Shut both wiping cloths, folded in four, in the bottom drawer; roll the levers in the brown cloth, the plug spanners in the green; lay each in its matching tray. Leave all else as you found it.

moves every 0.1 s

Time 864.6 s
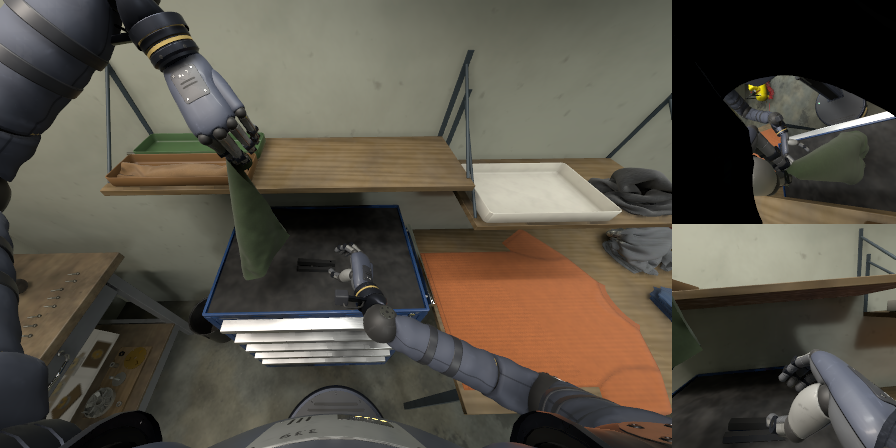C548 R493633335439559553536461585047t515516625i521578625m504578625r487578622l473580610e586622254 L451551337513592536451474583000t511458625i520450625m505448626r487453622l473451609e384537298 E500549

R489490493508503513500
R488490493508503513500
R488490493508503512500
R489491494507503512500
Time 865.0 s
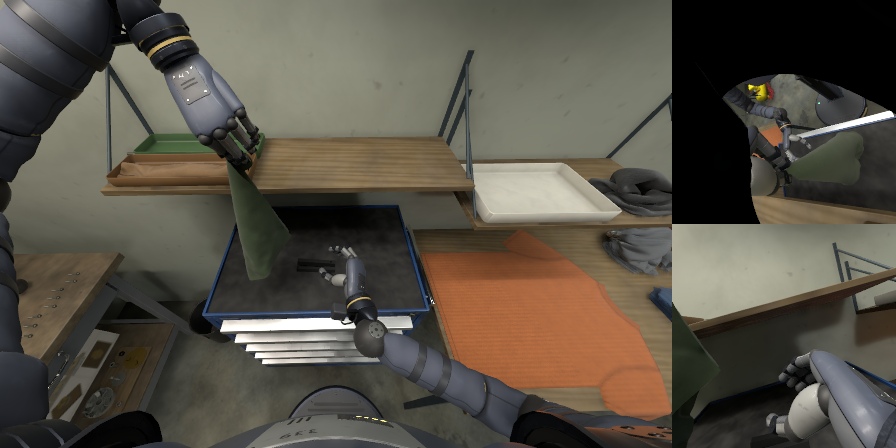C548 R489629333433542561546460579047t515516625i521578625m504578625r487578622l473580610e580626247 L451551337513592536451474583000t511458625i520450625m505448626r487453622l473451609e384537298 E500549

R489492494506503511500
R491495495505502508500
R493496496504502506500
R496498498502501504500
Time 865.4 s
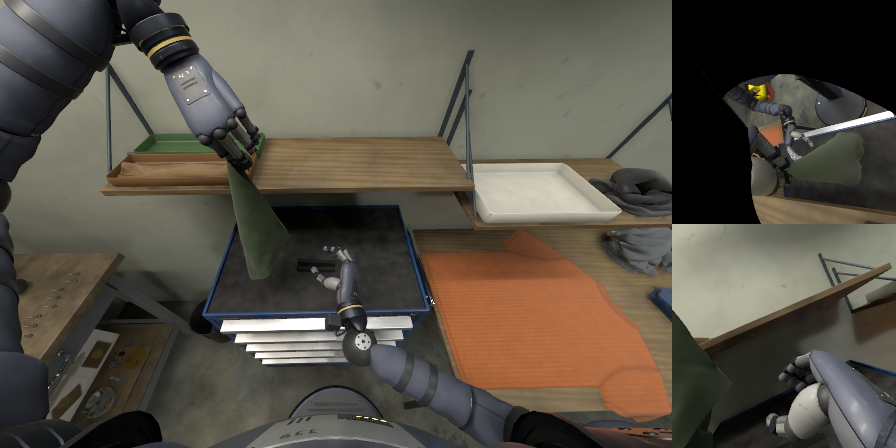C548 R484625330430526567555460573047t515516625i521578625m504578625r487578622l473580610e574628243 L451551337513592536451474583000t511458625i520450625m505448626r487453622l473451609e384537298 E500549

R499499499
hold
hold
hold
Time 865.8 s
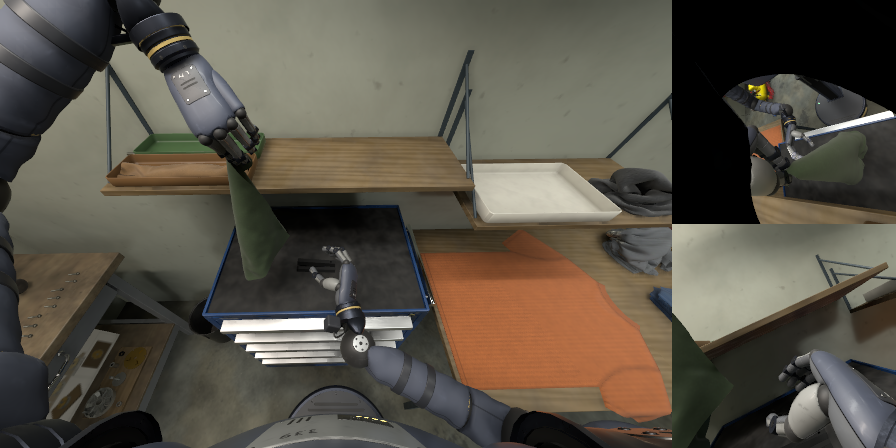C548 R484625330430525567556461573047t515516625i521578625m504578625r487578622l473580610e574629243 L451551337513592536451474583000t511458625i520450625m505448626r487453622l473451609e384537298 E500549

hold
hold
hold
hold
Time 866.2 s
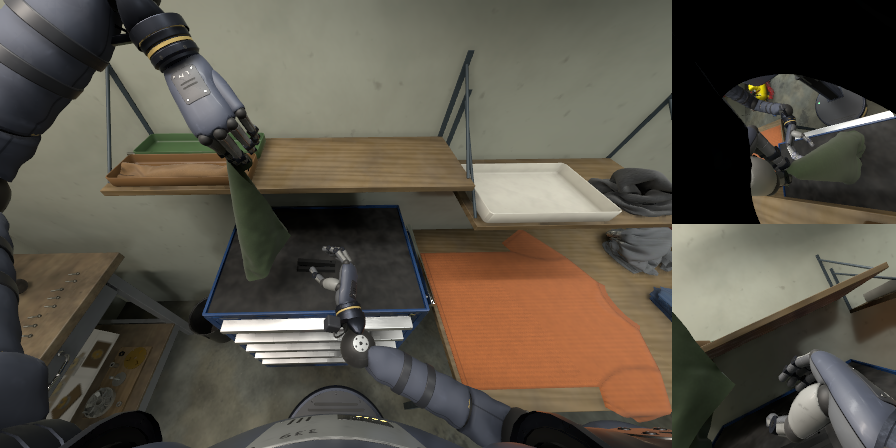C548 R484625330430525567556461573047t515516625i521578625m504578625r487578622l473580610e574629243 L451551337513592536451474583000t511458625i520450625m505448626r487453622l473451609e384537298 E500549

hold
hold
hold
hold
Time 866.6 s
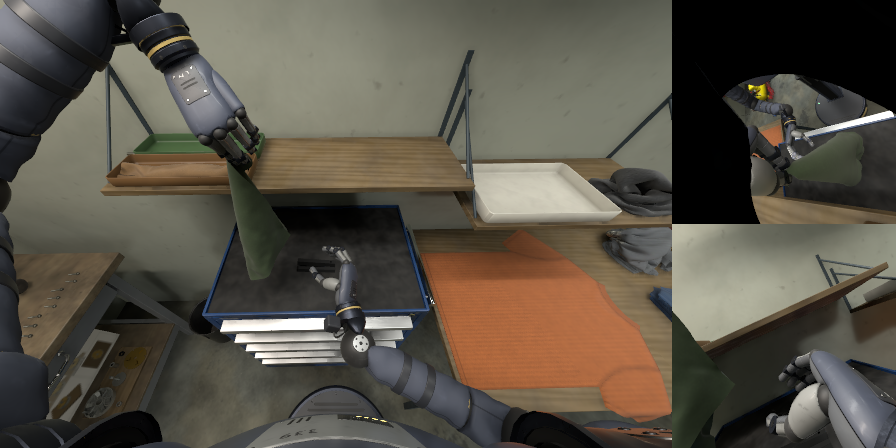C548 R484625330430525567556461573047t515516625i521578625m504578625r487578622l473580610e574629243 L451551337513592536451474583000t511458625i520450625m505448626r487453622l473451609e384537298 E500549

hold
hold
hold
hold
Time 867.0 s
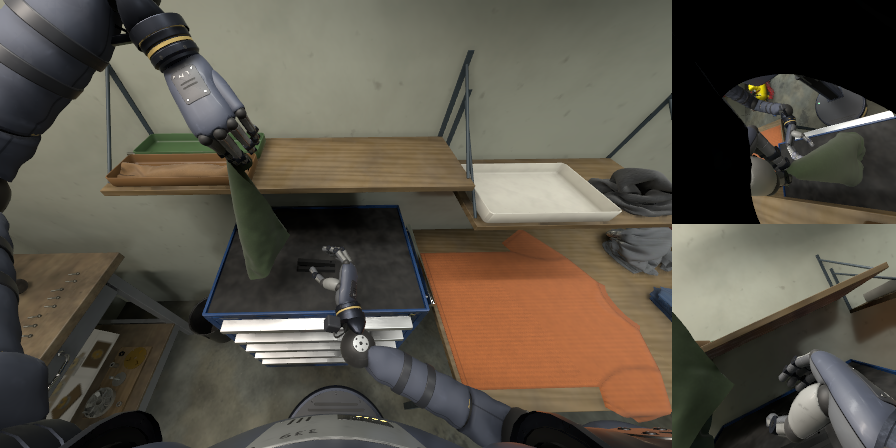C548 R484625330430525567556461573047t515516625i521578625m504578625r487578622l473580610e574629243 L451551337513592536451474583000t511458625i520450625m505448626r487453622l473451609e384537298 E500549

hold
hold
hold
hold
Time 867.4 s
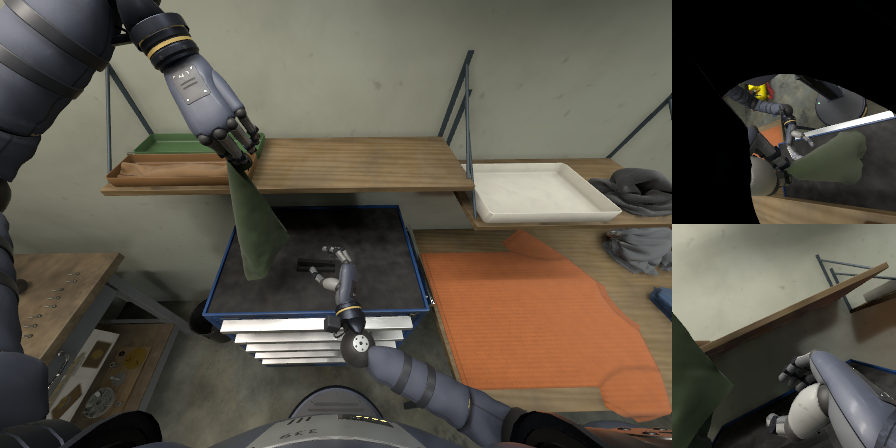C548 R484625330430525567556461573047t515516625i521578625m504578625r487578622l473580610e574629243 L451551337513592536451474583000t511458625i520450625m505448626r487453622l473451609e384537298 E500549

hold
hold
hold
R499500500499499502500
R498499501498498504500
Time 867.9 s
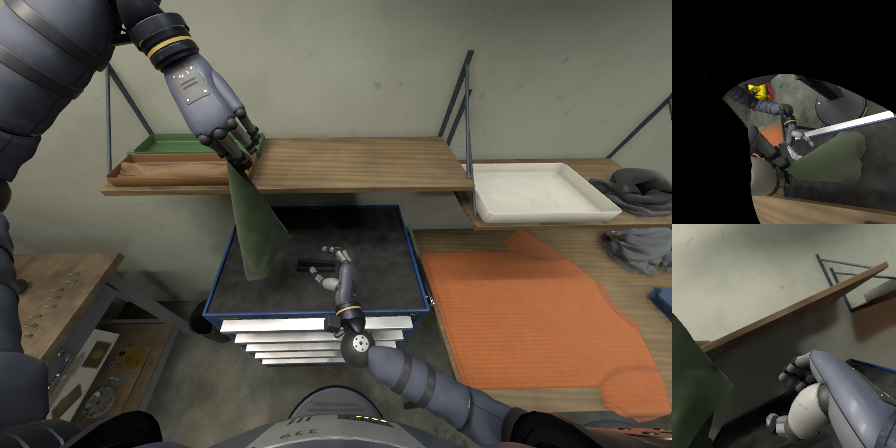C548 R484625330429524566556462574047t515516625i521578625m504578625r487578622l473580610e574629243 L451551337513592536451474583000t511458625i520450625m505448626r487453622l473451609e384537298 E500549

R498499502496497506500e504498506
R498499502495496507500
R497499503494495508500
R497499503494494509500
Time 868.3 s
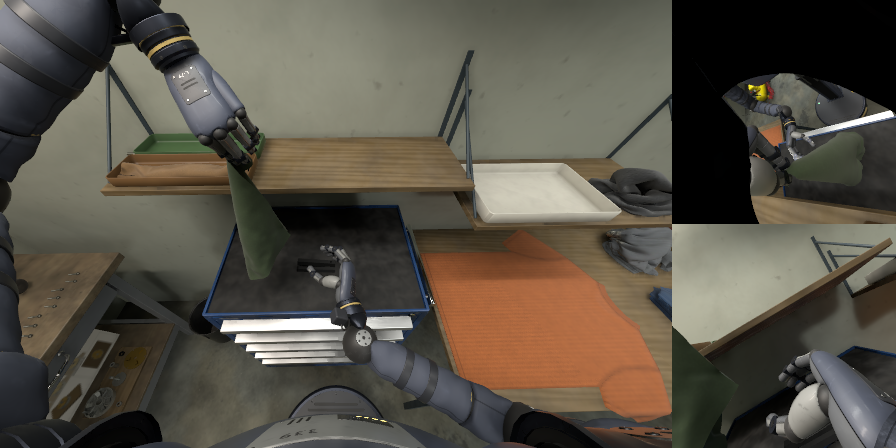C548 R482624331423521561555473579047t515516625i521578625m504578625r487578622l473580610e575628245 L451551337513592536451474583000t511458625i520450625m505448626r487453622l473451609e384537298 E500549

R496499503494494510500
R496499503493495510500
R495498503493495510500
R495498502494494510500e500501499
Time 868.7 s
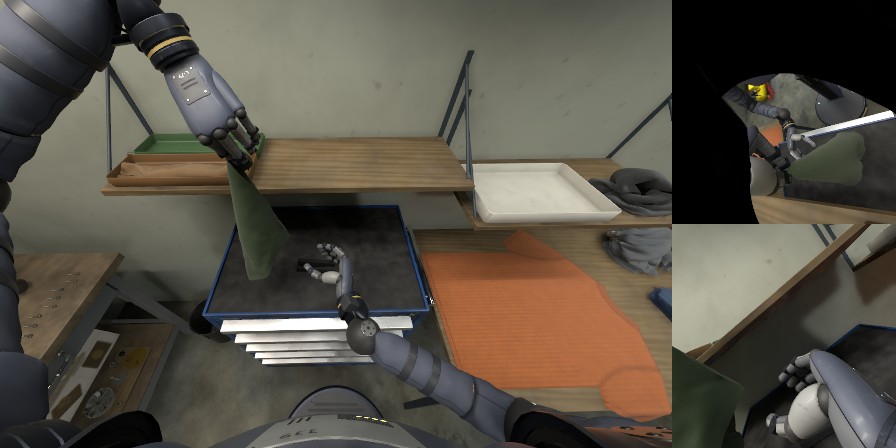C548 R480624332416515552551489585047t515516625i521578625m504578625r487578622l473580610e576627247 L451551337513592536451474583000t511458625i520450625m505448626r487453622l473451609e384537298 E500549

R496499502494494510500e497502493
R497500502493494510500e494503491
R497500502493495510500e494503491
R497499503493495509500e494503493
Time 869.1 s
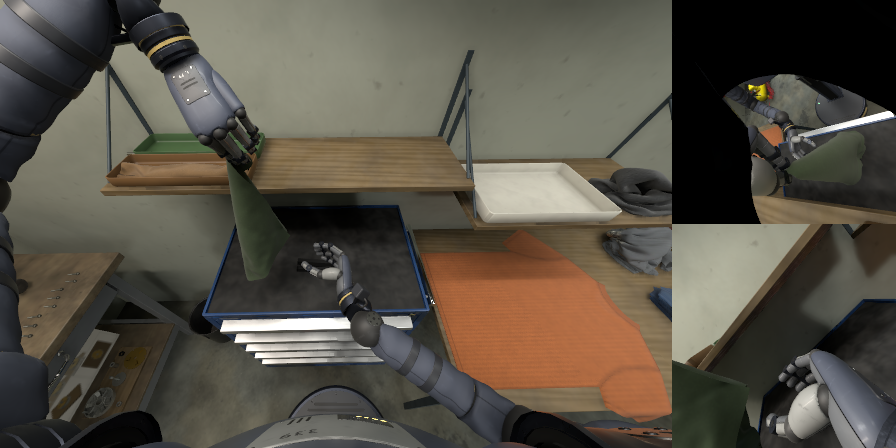C548 R478623333410506544544505590047t515516625i521578625m504578625r487578622l473580610e574628244 L451551337513592536451474583000t511458625i520450625m505448626r487453622l473451609e384537298 E500549

R496499503493494509500
R496499503494494510500e495501498
R496499503494495510500e494502497
R496499502493495510500e495502499
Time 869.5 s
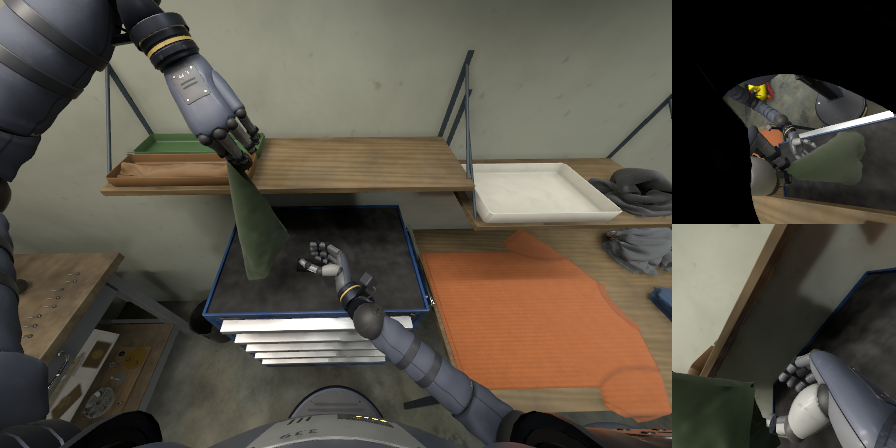C548 R476622334407496536534519592047t515516625i521578625m504578625r487578622l473580610e572629242 L451551337513592536451474583000t511458625i520450625m505448626r487453622l473451609e384537298 E500549

R495499502493494510500e497501503
R495499503494494510500e498500504
R496500503494495510500e499499505
R496500503493495509500e500499506
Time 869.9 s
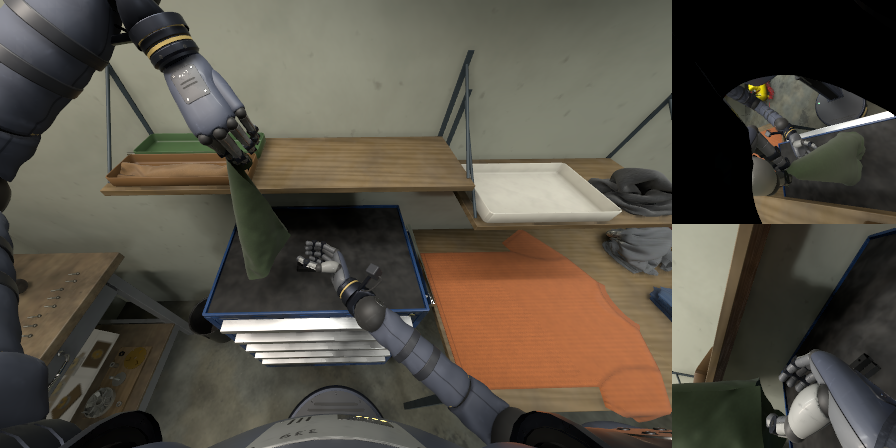C548 R474622335405485529523533592047t515516625i521578625m504578625r487578622l473580610e571629244 L451551337513592536451474583000t511458625i520450625m505448626r487453622l473451609e384537298 E500549

R496500503493494509500e501499508
R495500502494494510500
R495500502494495510500
R495499502493495510500
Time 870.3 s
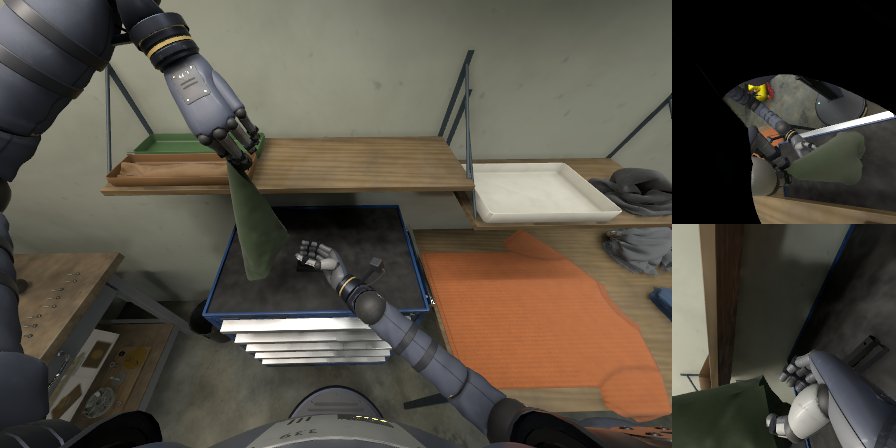C548 R472621336406473523509544589047t515516625i521578625m504578625r487578622l473580610e571629247 L451551337513592536451474583000t511458625i520450625m505448626r487453622l473451609e384537298 E500549

R495500503493494509500
R495500503494494509500
R496500502494495509500
R496500501494495508500
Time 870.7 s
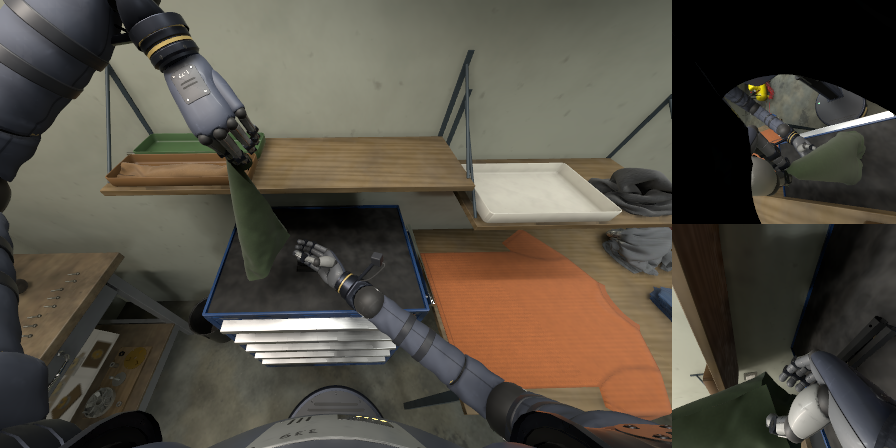C548 R470620336409462519495553585047t515516625i521578625m504578625r487578622l473580610e573627253 L451551337513592536451474583000t511458625i520450625m505448626r487453622l473451609e384537298 E500549

R497499501496496506500
R498500501497497505500
hold
hold
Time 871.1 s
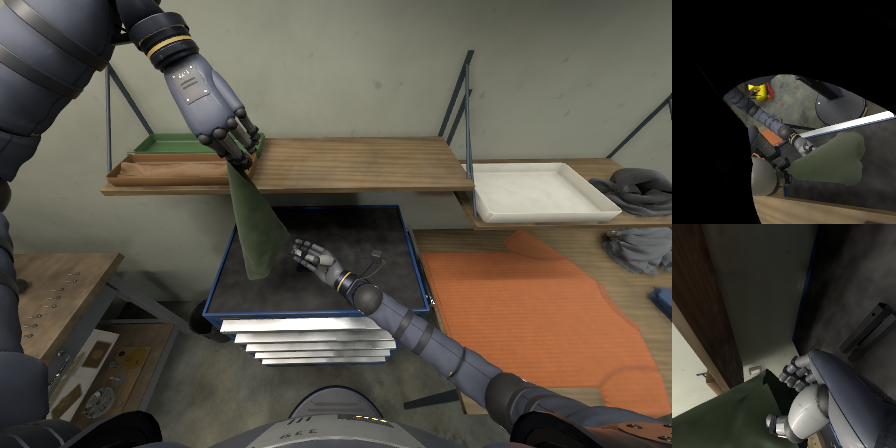C548 R469620337412456516487556582047t515516625i521578625m504578625r487578622l473580610e574626256 L451551337513592536451474583000t511458625i520450625m505448626r487453622l473451609e384537298 E500549

hold
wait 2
R498499500t500505500i500495500m500495500r500495499l500497500
R495499500
R492500500i500495500m500495500l500497500
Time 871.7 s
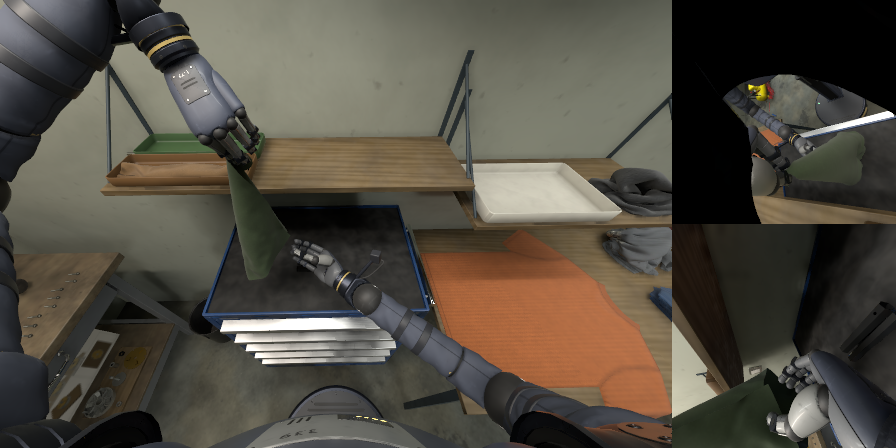C548 R468620337411456516487556582040t515519625i521574625m504574625r487574621l472577610e573626256 L451551337513592536451474583000t511458625i520450625m505448626r487453622l473451609e384537298 E500549

R490500500t500506499m500499500l500497500
R489499499t500501500i500499500l500498500
R488497499m500499500
R488496500m500499500
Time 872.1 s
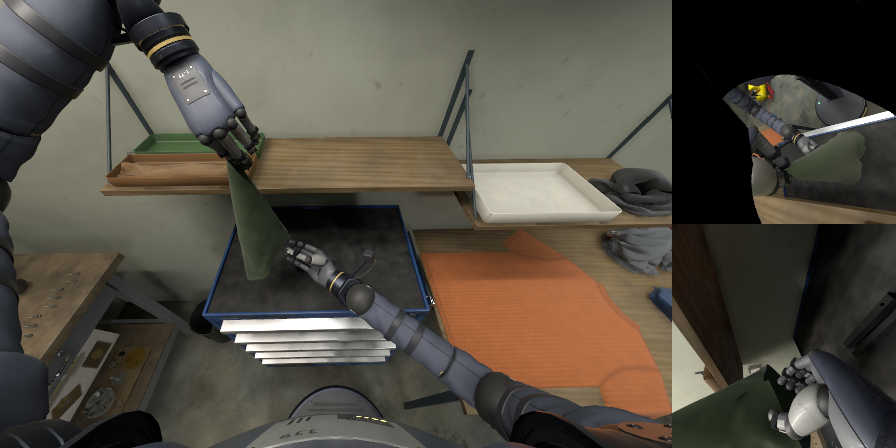C548 R464619337411457516488556582035t515522624i521572625m504573625r487573621l472575610e569628257 L451551337513592536451474583000t511458625i520450625m505448626r487453622l473451609e384537298 E500549

R489495500
R491494499
R494493498
R497493499
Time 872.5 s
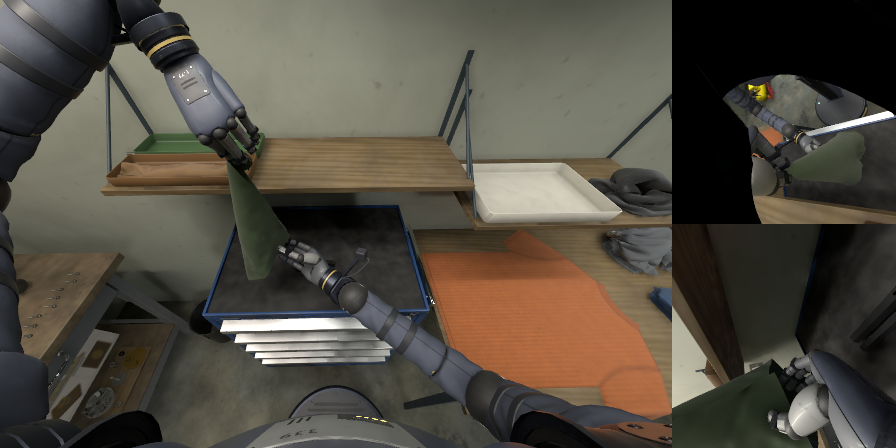C548 R460617337411457516488556582035t515522625i521572625m504572625r487573621l472575610e565628257 L451551337513592536451474583000t511458625i520450625m505448626r487453622l473451609e384537298 E500549

R499494499e496501497
R499496499e497501497
hold
hold
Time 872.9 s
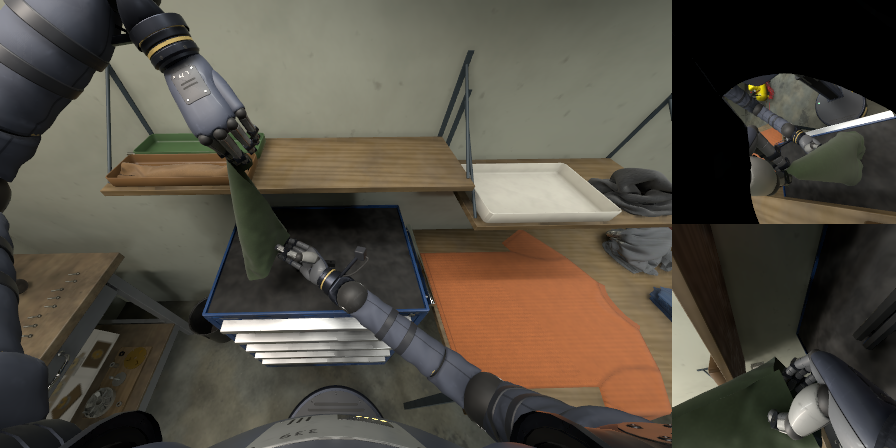C548 R459615336411457516488556582035t515522625i521572625m504572625r487573621l472575610e564628257 L451551337513592536451474583000t511458625i520450625m505448626r487453622l473451609e384537298 E500549

hold
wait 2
R501499501t500505500i500495500m500495500r500496500l500496500
hold
R500498501t500505500i500495500m500495500r500496500l500496500
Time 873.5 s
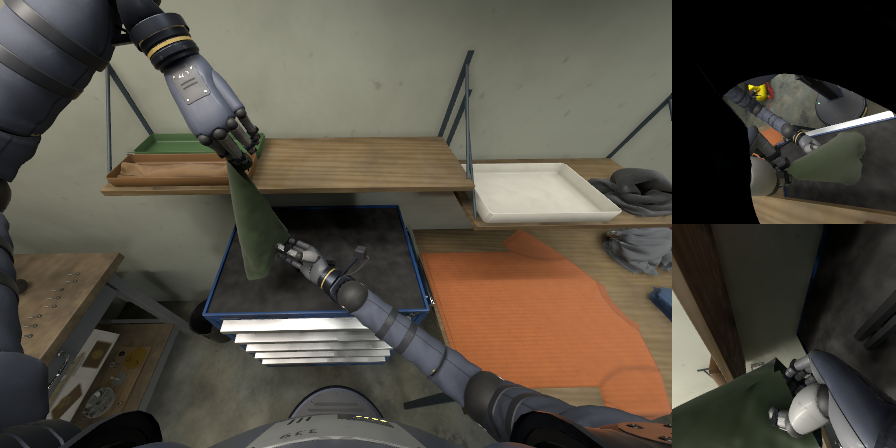C548 R459615337411457516488556582027t515526625i521567625m504568625r487570621l472571610e565628257 L451551337513592536451474583000t511458625i520450625m505448626r487453622l473451609e384537298 E500549

R500498501t500505500i500495500m500495500r500496500l500495500
R500498501t500505500i500495500m500495500r500496500l500495500
Rt500505500i500495500m500495500r500496500l500495500
Rt500504500i500495500m500495500r500496500l500494500
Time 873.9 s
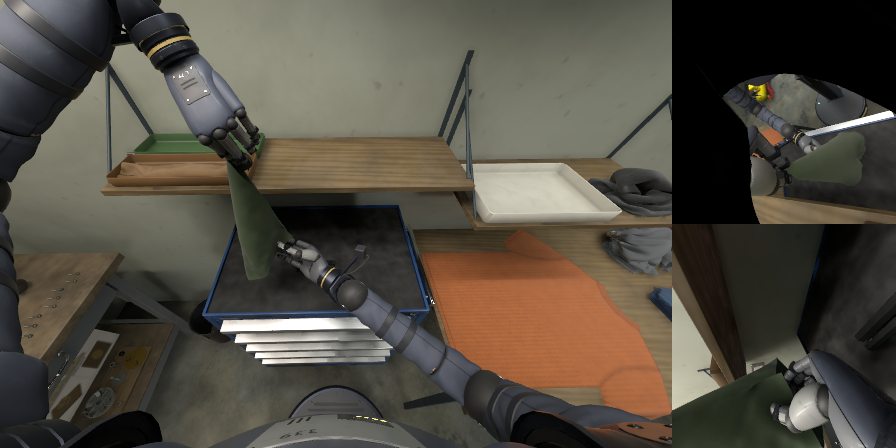C548 R459615337411457516488556582015t515532625i521562625m504562625r487565621l472566610e565628257 L451551337513592536451474583000t511458625i520450625m505448626r487453622l473451609e384537298 E500549

Rt500505500i500495500m500495500r500496500l500494500
Rt500505500i500495500m500495500r500496500l500494500
Rt500505500i500494500m500495500r500496500l500493500
Rt500505500i500494500m500495500r500496500l501494500
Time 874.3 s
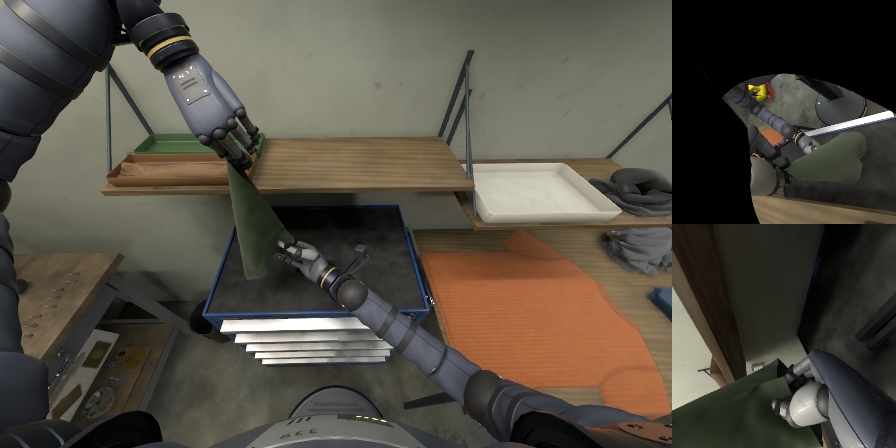C548 R459615337411457516488556582003t515537625i521555626m504555625r487560621l472557610e564628257 L451551337513592536451474583000t511458625i520450625m505448626r487453622l473451609e384537298 E500549

Rt500505500i500494500m500495500r500496500l501493499
Rt500505500i500494499m500495500r500496500l500493499
Rt500507499i500493498m500495500r500495500
Rt500508499m500495500r500495500l500497500
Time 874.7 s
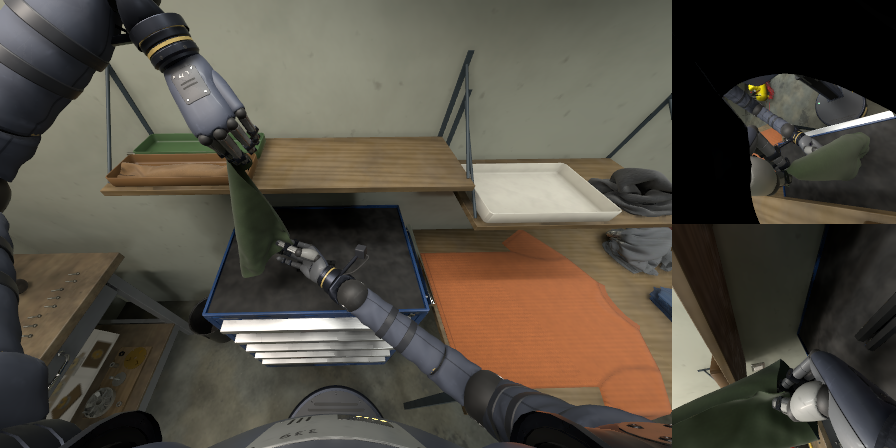C548 R459615337411457516488556582000t515539626i522552626m504550626r487554621l472550609e564628257 L451551337513592536451474583000t511458625i520450625m505448626r487453622l473451609e384537298 E500549

Rt500505498i499496498m500499499r500493500
Rt501514495i498491497m501497498r500493500
Rt502523491i498486495m501494497
Rt503527488i498483493m501493496
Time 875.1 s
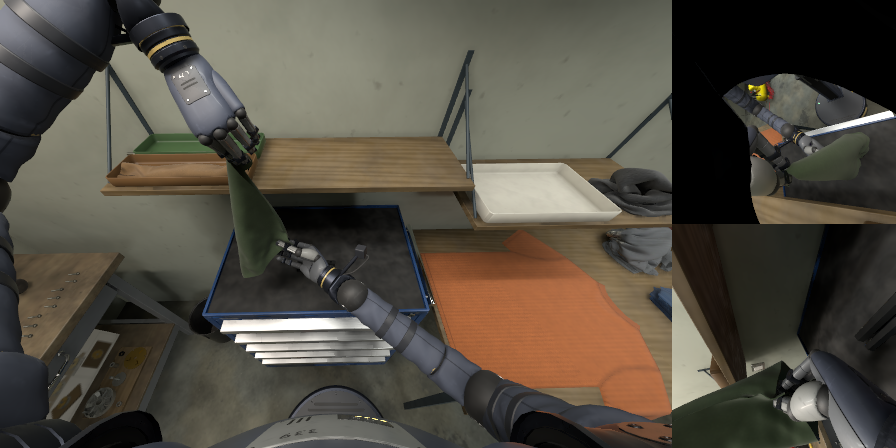C548 R459615337411457516488556582000t515541625i522552626m504549626r487547621l472549609e564628257 L451551337513592536451474583000t511458625i520450625m505448626r487453622l473451609e384537298 E500549

hold
Rt503526489
hold
hold
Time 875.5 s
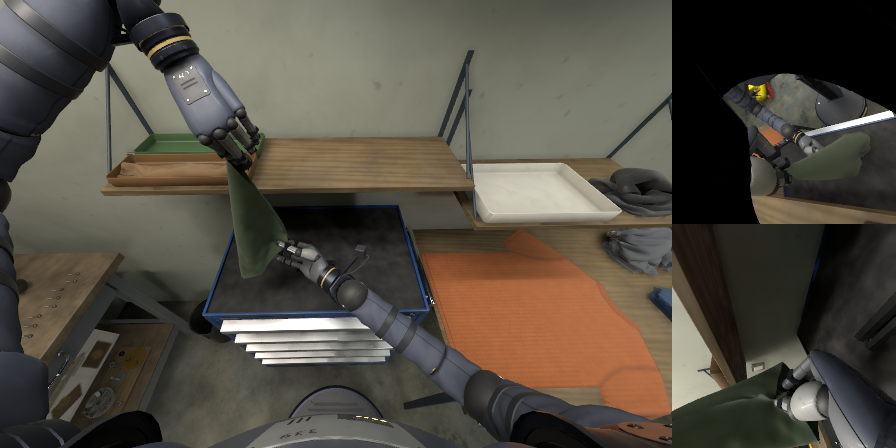C548 R459615337411457516488556582000t514541625i521552626m504549625r487547621l472549609e564628257 L451551337513592536451474583000t511458625i520450625m505448626r487453622l473451609e384537298 E500549

hold
hold
hold
hold
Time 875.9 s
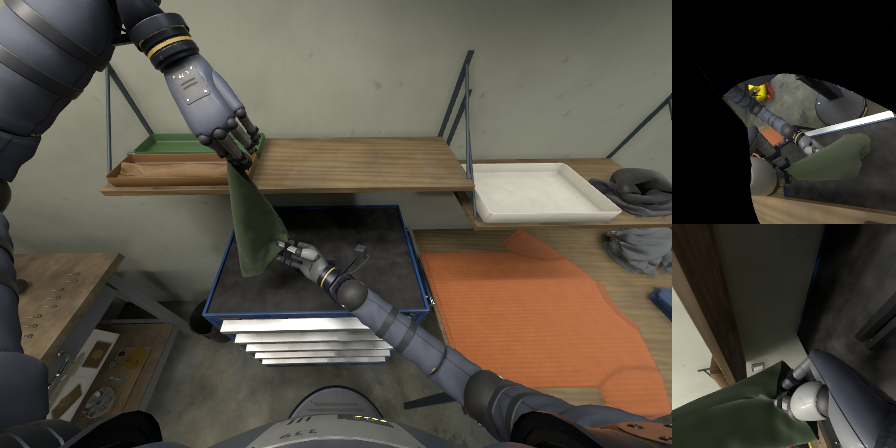C548 R459615337411457516488556582000t514541625i521552626m504549625r487547621l472549609e564628257 L451551337513592536451474583000t511458625i520450625m505448626r487453622l473451609e384537298 E500549

hold
R502499499500501499500
R504498498501502498500
R506497496502502496500
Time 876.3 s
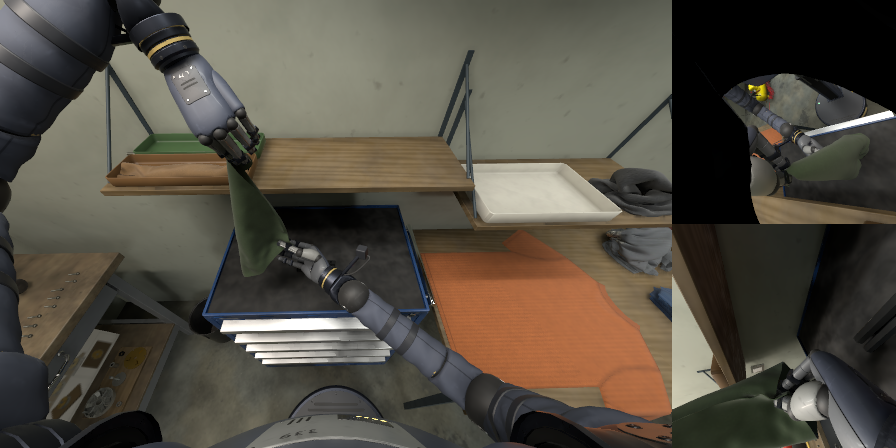C548 R460614337411458518490556582000t514541625i521552626m504549625r487547621l472549609e565629256 L451551337513592536451474583000t511458625i520450625m505448626r487453622l473451609e384537298 E500549

R507497495503502495500
R508496495504503495500
R509496495504503495500
R509496495504503494500m500493497
